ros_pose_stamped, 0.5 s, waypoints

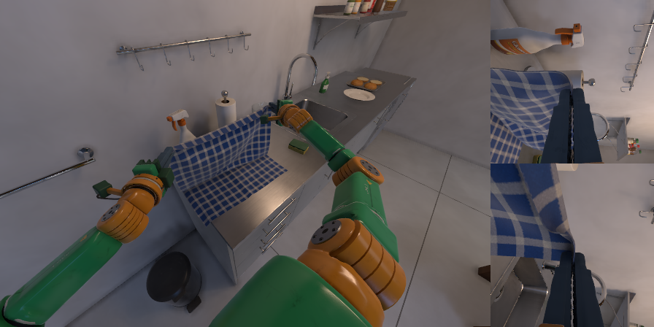R 508 -555 1201, 85 -47 -25, 20 -15 97, 2. L 514 -132 1199, 77 -61 -19, 16 -11 98, 2. Head -42 45. Camera 115 -58 1502, 52 -47 -71, -67 -74 0
right_pose: {position: {x: 0.5075, y: -0.5553, z: 1.2008}, orientation: {x: 0.688, y: 0.389, z: 0.319, w: 0.523}}
right_gripper: {position: 0.0019}
left_pose: {position: {x: 0.5137, y: -0.1318, z: 1.1987}, orientation: {x: 0.693, y: 0.341, z: 0.271, w: 0.574}}
left_gripper: {position: 0.0019}
head: {pan: -0.735, tilt: 0.785}

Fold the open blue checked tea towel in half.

right_pose: {position: {x: 0.5382, y: -0.5493, z: 1.3164}, orientation: {x: 0.639, y: 0.359, z: 0.346, w: 0.586}}
right_gripper: {position: 0.0024}
left_pose: {position: {x: 0.5409, y: -0.1276, z: 1.3130}, orientation: {x: 0.646, y: 0.339, z: 0.271, w: 0.628}}
left_gripper: {position: 0.0029}
head: {pan: -0.732, tilt: 0.784}
